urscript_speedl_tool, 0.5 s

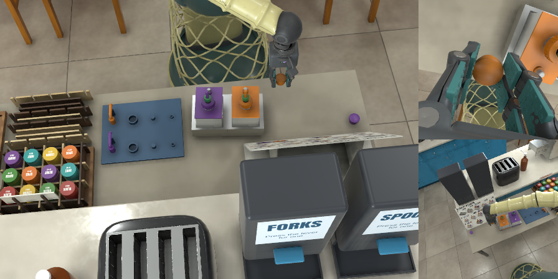R 152 1277 859, 1 100 -1, -100 1 0, 32. Camera 2289, -5 89 45, 100 5 0

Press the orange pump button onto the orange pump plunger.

speedl(in_tool([0.088, 0.174, -0.078, 0.00, 0.00, 0.00]), a=5)
rq_move(203)
